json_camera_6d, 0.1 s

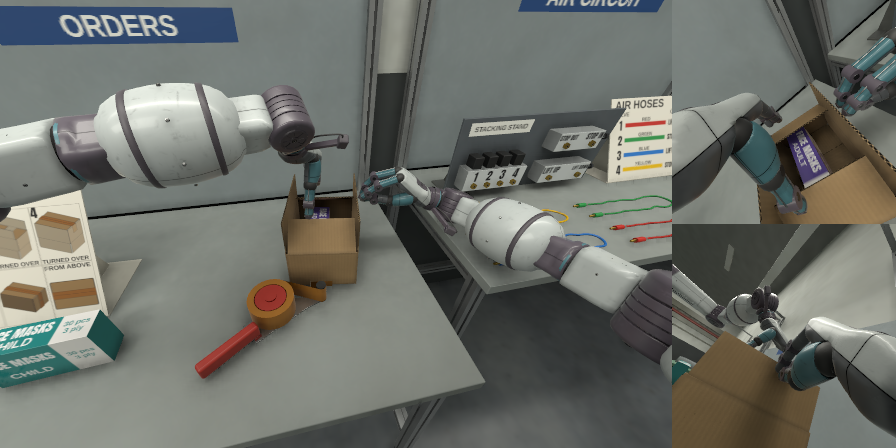R 80 -73 695, -95 24 21, -32 -75 -58, 0, tips 21 57 151, 32 67 154, 6 61 153. L -63 -75 678, 0 79 61, -1 61 -79, 119, tips 21 21 148, 30 -135 151, 6 -138 151. Base. Head 0 38. Camera 562, 0 -79 -62
{"right": {"position": [0.080, -0.073, 0.695], "rotation": [-0.023, 0.617, -0.787, -0.316, -0.751, -0.580], "gripper": 0.000, "thumb": [0.021, 0.057, 0.151], "index": [0.032, 0.067, 0.154], "middle": [0.006, 0.061, 0.153]}, "left": {"position": [-0.063, -0.075, 0.678], "rotation": [1.000, 0.006, -0.011, -0.012, 0.613, -0.790], "gripper": 0.119, "thumb": [0.021, 0.021, 0.148], "index": [0.030, -0.135, 0.151], "middle": [0.006, -0.138, 0.151]}, "base": [0.000, 0.000, 0.000], "head": [-0.002, 0.663]}

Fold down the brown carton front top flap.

{"right": {"position": [0.080, -0.073, 0.695], "rotation": [-0.023, 0.617, -0.787, -0.316, -0.751, -0.580], "gripper": 0.000, "thumb": [0.025, 0.080, 0.141], "index": [0.029, 0.050, 0.147], "middle": [0.006, 0.055, 0.150]}, "left": {"position": [-0.063, -0.063, 0.683], "rotation": [1.000, 0.005, -0.011, -0.012, 0.612, -0.791], "gripper": 0.119, "thumb": [0.021, 0.021, 0.148], "index": [0.030, -0.140, 0.148], "middle": [0.006, -0.138, 0.151]}, "base": [0.000, 0.000, 0.000], "head": [0.000, 0.663]}
